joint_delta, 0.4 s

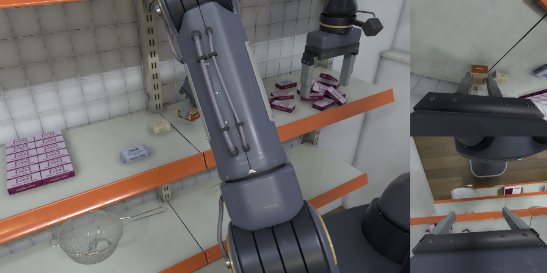R joints -25 0 3 108 -18 82 32, 324 -153 1131, 0 0 -100, 0 100 0, 110. L joints -26 40 3 88 -55 52 79, 576 59 1020, 47 18 -87, -36 93 0, 35. Torso joints 530. Camera -144 422 1422, 74 -42 -52, -50 -86 -2

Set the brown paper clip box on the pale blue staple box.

R500501500500500500500500 L521455504538504488458490
